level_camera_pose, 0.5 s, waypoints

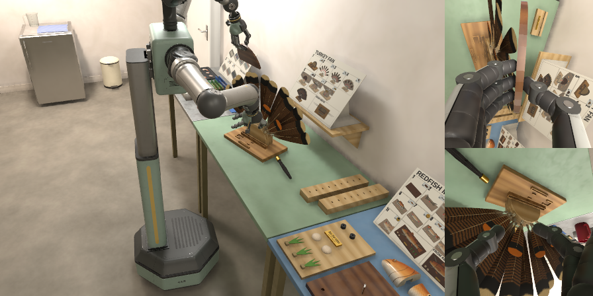R 165 845 1503, 16 81 56, -97 2 25, 36, tips 0 -28 145, 23 99 132, 0 26 147, -23 102 129. L 122 568 1871, 33 93 18, 80 -38 46, 3, tips 0 11 144, 23 -10 146, 0 -10 146, -23 -10 146. Base. Camera 1120, 1 54 84, 100 -1 0
R541711626516581556403502525036t500500500i500500500m500500500r500500500 L530642718533593518580462546003t500500500i500500500m500500500r500500500 B500500500

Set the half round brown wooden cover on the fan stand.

R542712625516581556403501525036t500501500i500503497r500498501 L531642717533592519580462546000t500482491i500510496m500510496r500511495 B456430588
